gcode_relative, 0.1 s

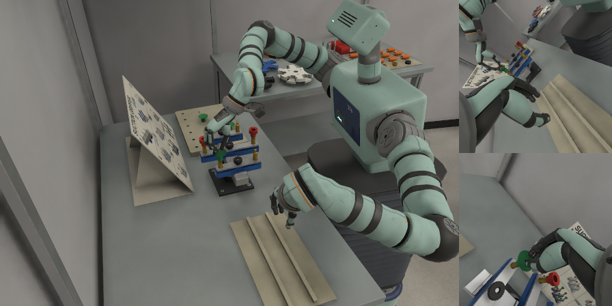R 554 97 180, 0 0 -100, 98 20 0, 5, tips 12 30 105, 18 48 105, 4 48 105. L 442 356 139, 1 0 -100, -13 99 0, 36, tips 13 -15 104, 18 -64 105, 3 -63 105. Base. Camera 656 911 750, -13 -80 -58, -98 18 -3

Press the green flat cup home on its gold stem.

T1 G91 G1 X0.0 Y0.0 Z0.0 A0.0 B0.0 C0.0 S24.7
T1 M100 (thumb) -0.3 -6.1 0.1
T1 M100 (index) 0.0 6.0 0.0
T1 M100 (middle) 0.0 6.0 0.0
T2 G91 G1 X0.0 Y0.0 Z0.0 A0.0 B0.0 C0.0 S35.9
